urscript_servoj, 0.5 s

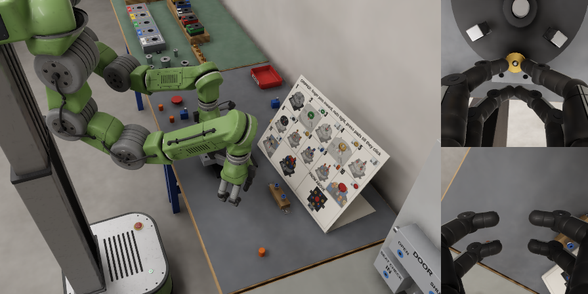R joints 30 -12 58 72 108 162 37, 425 -399 123, 0 0 -100, 76 65 0, 29, tips 18 -23 130, 18 23 131, -18 23 131, -18 -23 130. L joints -45 10 47 52 126 140 -97, 431 -150 109, 0 0 -100, 3 -100 0, 12, tips 18 14 146, 18 -14 145, -18 -6 146, -18 7 146. Torso joints 797. Base. Camera 135 -1057 1012, 25 67 -70, 94 -35 -1
servoj([0.5274, -0.2114, 1.0071, 1.2545, 1.8805, 2.8231, 0.6456]) # right
rq_move(196) # right
set_thumb([0.018, -0.023, 0.130]) # right
set_index([0.018, 0.023, 0.131]) # right
set_middle([-0.018, 0.023, 0.131]) # right
set_ring([-0.018, -0.023, 0.130]) # right
servoj([-0.7835, 0.1823, 0.8130, 0.9068, 2.1990, 2.4374, -1.6957]) # left
rq_move(231) # left
set_thumb([0.018, 0.014, 0.146]) # left
set_index([0.018, -0.014, 0.145]) # left
set_middle([-0.018, -0.006, 0.146]) # left
set_ring([-0.018, 0.007, 0.146]) # left
set_torso([0.797])
set_base([0.000, 0.000, 0.0000])

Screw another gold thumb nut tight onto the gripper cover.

servoj([0.5274, -0.2118, 1.0081, 1.2542, 1.8801, 2.8236, 0.6452]) # right
set_thumb([0.018, -0.023, 0.131]) # right
set_middle([-0.018, 0.023, 0.130]) # right
set_ring([-0.018, -0.022, 0.131]) # right
servoj([-0.7820, 0.1841, 0.8106, 0.9044, 2.2002, 2.4370, -1.6963]) # left
rq_move(203) # left
set_thumb([0.018, 0.021, 0.147]) # left
set_index([0.018, -0.020, 0.146]) # left
set_middle([-0.018, -0.019, 0.147]) # left
set_ring([-0.018, 0.019, 0.147]) # left
set_base([0.000, 0.000, -0.0001])
